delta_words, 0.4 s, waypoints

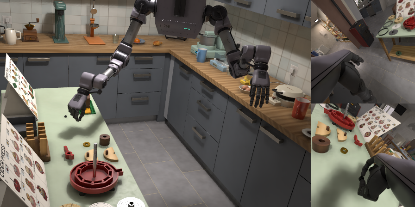R -325 828 1576, 0 100 -1, -36 -1 -93, 3, tips 16 32 108, 22 56 110, 5 44 64, -12 42 57, -27 39 52. L 507 551 1411, 0 100 0, 16 0 99, 96, tips 15 12 123, 26 -105 124, 5 -106 125, -16 -106 122, -40 -102 103. Base. Camera 1730, 4 40 92, 99 -10 0

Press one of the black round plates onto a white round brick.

R up 6 away 40 ccw 1 close 3t501505498i500495498m500500500r500499501l500499501 L right 0 tipaway 0t500500500 B500500500
